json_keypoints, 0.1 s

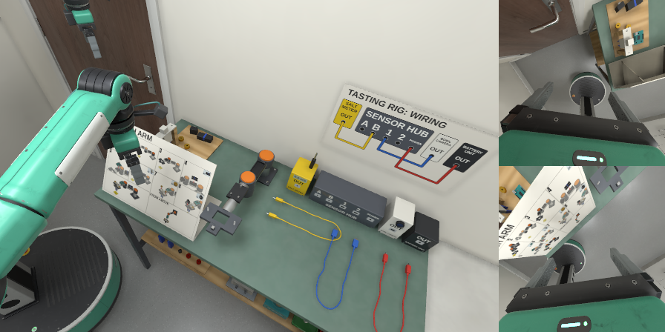R 525 -339 365, 0 -2 -100, -4 -100 2, 109. L 565 191 416, 0 0 -100, 0 -100 0, 110. Base. Camera 493 -828 880, 42 50 -76, 84 -54 10
{"right": {"points": [525.1, -336.6, 485.2, 527.8, -274.3, 364.0, 522.0, -403.2, 366.4]}, "left": {"points": [565.1, 190.6, 535.9, 565.0, 125.8, 415.8, 564.9, 255.8, 416.1]}, "base": [0.0, 0.0, 0.000]}

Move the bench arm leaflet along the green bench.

{"right": {"points": [561.4, -288.5, 475.9, 571.0, -250.4, 349.7, 543.4, -356.9, 364.2]}, "left": {"points": [566.4, 191.5, 535.5, 566.3, 126.6, 415.4, 566.2, 256.6, 415.5]}, "base": [-0.1, -0.1, 0.000]}
